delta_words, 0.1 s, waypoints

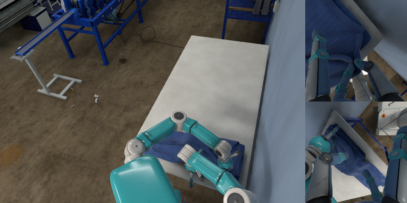R 107 1108 529, 24 96 15, -89 16 43, 45, tips 0 -29 123, 93 0 111, 0 29 123, -96 0 109. L 293 1290 600, 20 98 -8, 89 -21 -41, 0, tips 0 4 125, 82 0 119, 0 -10 125, -76 0 122. Base. Camera 1425, -8 74 67, 99 11 0

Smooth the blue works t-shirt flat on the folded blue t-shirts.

R right 0 open 1t500500500i503500497m500502499r501500500 L right 12 down 11 away 7 ccw 1 tipright 1 open 1t500485491i502500499m500521487r500500500 B500500500
